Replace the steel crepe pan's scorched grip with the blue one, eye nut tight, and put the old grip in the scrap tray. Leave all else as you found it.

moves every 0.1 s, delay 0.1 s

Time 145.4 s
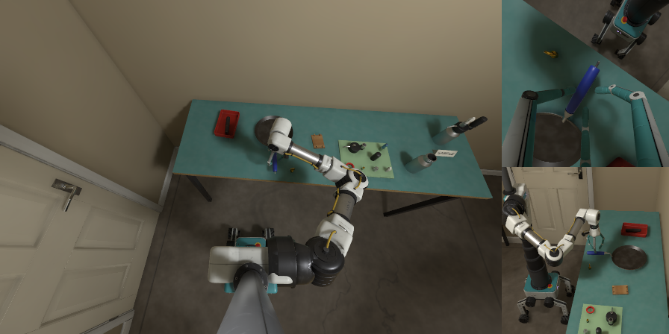C566 R530743371500600500400500504046t500470699i525515699m475515699e601688316

R503499497500491500500t500501500i499499500m501499500
R509499495500481500500t500508498i491494498m509494498
R518499492500469500500t500502500i499499500m501499500
R525499490500460500500t500507499i492495498m508495498
R531499488500453499500t500497501i504502501m496502501
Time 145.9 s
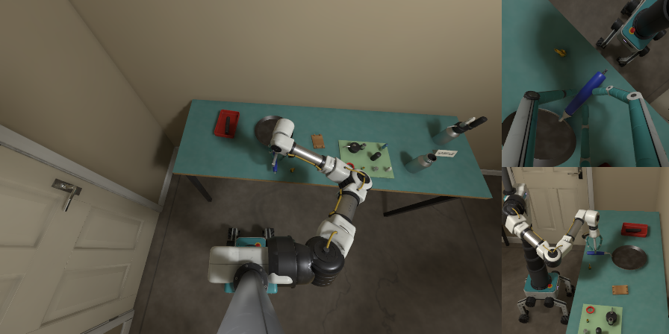C566 R534743369500600500402500480036t500475699i521512698m479512698e604686314

R533499487500448499500
R534501487500446500500e530485476
R534505487500446500500e529486475
R534510487500449500500
R531515487500453500500
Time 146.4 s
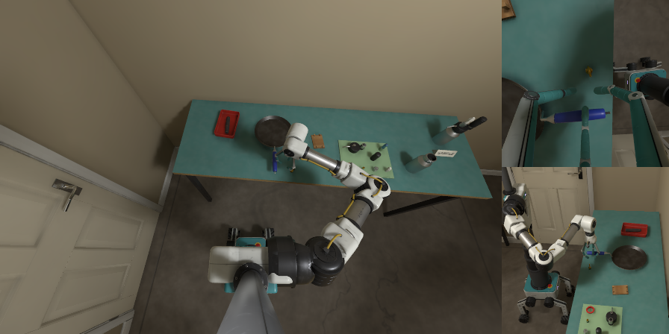C566 R547744365500600500437500422041t500473699i524513699m477513699e616681305

R526515489500462500500
R519512492500472500500
R511507495500484499500
hold
hold
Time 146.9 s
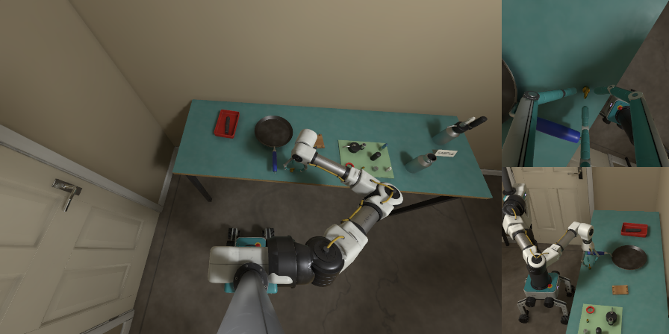C566 R558750361500600500486500401041t500473699i524513699m477513699e623679297

hold
R499499499500500500500
hold
hold
R498505499t500501500i499500500m501500500
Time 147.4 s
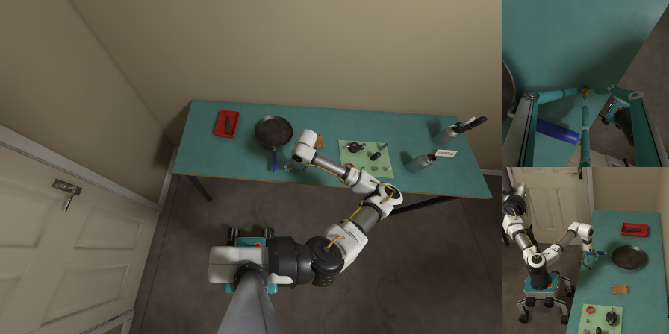C566 R558750361500600500487500401041t500473699i524513699m477513699e623679297

R498511499t500502500i497499500m503499500
R498519499t500510497i487493496m513493496
R498522500t500501500i498499500m502499500
R498521500t500510498i488493497m512493497
R498517499t500496502i506503503m494503503
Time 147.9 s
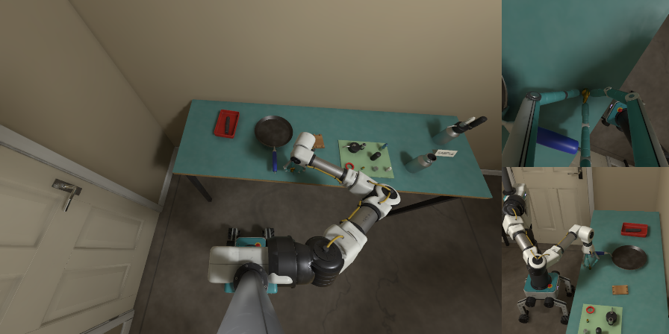C566 R558757361500600500487500401027t500478698i517510698m484510698e622682297

R499509499i505503502m495503502
hold
hold
hold
hold
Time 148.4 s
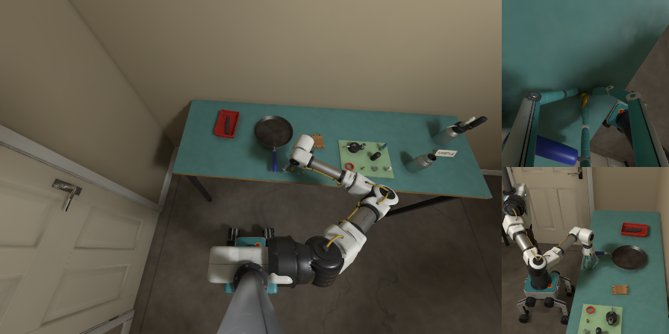C566 R558761361500600500487500401035t500476699i521512700m479512700e622684296

R499498499500499500500t500505500i495497500m505497500
R500498499
R500497499500498500500t500505500m505497500
R500497499500498500500t500505500i495497500m505497500
R500498499500497500500t500505500i495497500m505497500
